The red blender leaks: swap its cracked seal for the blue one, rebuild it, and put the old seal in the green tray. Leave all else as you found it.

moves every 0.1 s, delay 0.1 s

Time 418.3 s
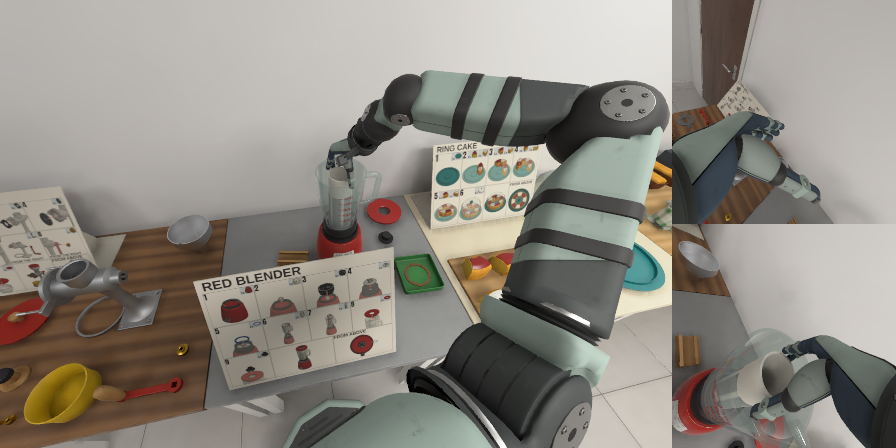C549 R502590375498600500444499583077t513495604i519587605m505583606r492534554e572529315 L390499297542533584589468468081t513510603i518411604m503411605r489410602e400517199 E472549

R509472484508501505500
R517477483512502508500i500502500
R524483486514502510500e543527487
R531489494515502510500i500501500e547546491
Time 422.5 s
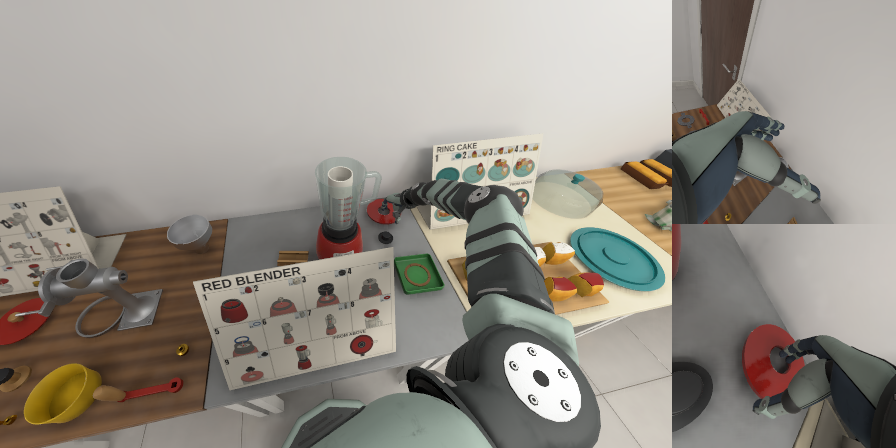C549 R551664410500600500455500589064t513501605i520577606m505579605r492534555e570576330 L390499297542533584589468468081t513510603i518411604m503411605r489410602e399517199 E472549

R500506498t500504500i500499500
Rt500515499i500493500m500493499r500500499
Rt500501500i500499500m500499500r500500501
Rt500497500
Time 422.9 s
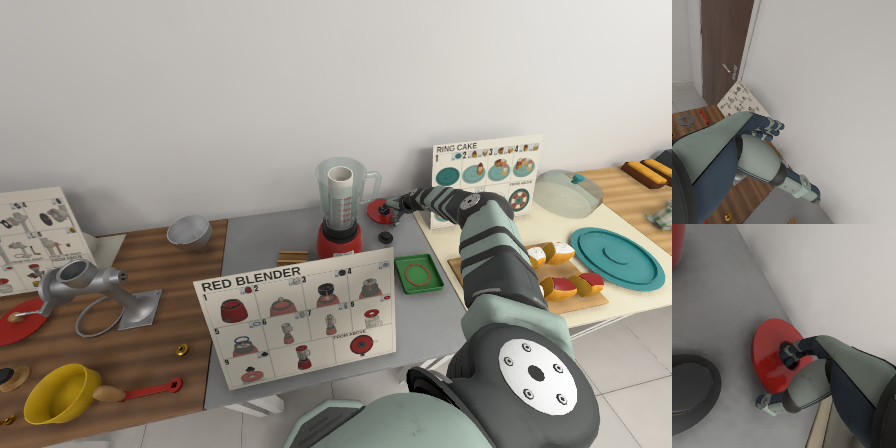C549 R551668410500600500455500590049t513511604i520573606m505572605r492534555e569579330 L390499297542533584589468468081t513510603i518411604m503411605r489410602e399517199 E472549

Ri500502500r500500501
Rt500502500i500498500m500498500
Ri500495500m500495500
Rm500495500
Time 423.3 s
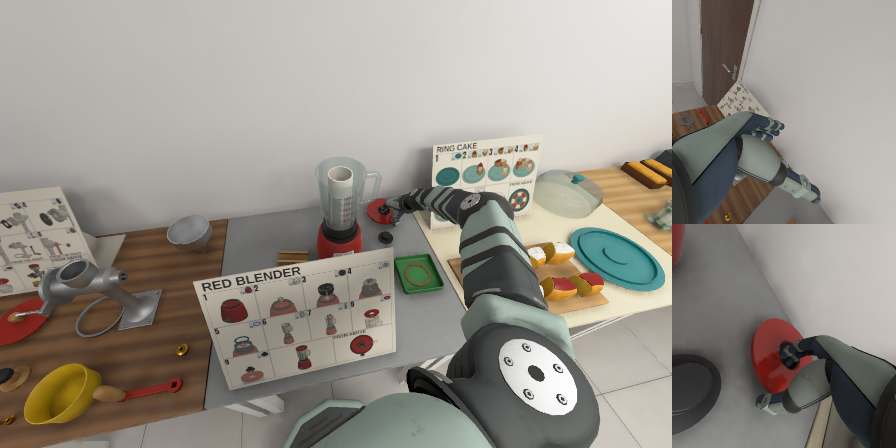C549 R551668410500600500455500590053t513507605i520573605m505572605r492534556e569579330 L390499297542533584589468468081t513510603i518411604m503411605r489410602e399517199 E472549

Rt500504500i500495500m500495500
Rt500504500i500495500m500495500
Rt500504500i500495500m500495500
Rt500499500i500500499m500495500
